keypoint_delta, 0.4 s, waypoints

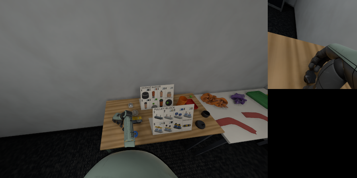R -173 945 460, 0 100 0, -88 0 47, 51, tips 19 21 149, 31 91 150, 8 91 150, -13 49 77. Base. Head -5 43. Camera 976, 0 69 73, 100 0 0

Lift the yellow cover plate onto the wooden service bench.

R501486500t501500500i500500500m500500500r500500503 B500500500
